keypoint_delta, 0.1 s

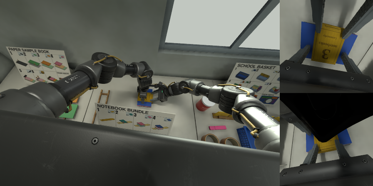R 92 776 382, -70 71 8, 12 0 99, 50. L 27 782 390, 0 100 0, -12 0 -99, 96. Base. Head 9 62. Camera 822, 0 88 47, 100 0 0

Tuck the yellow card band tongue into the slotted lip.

R499496500 L500493500500500500500500500 B500500500
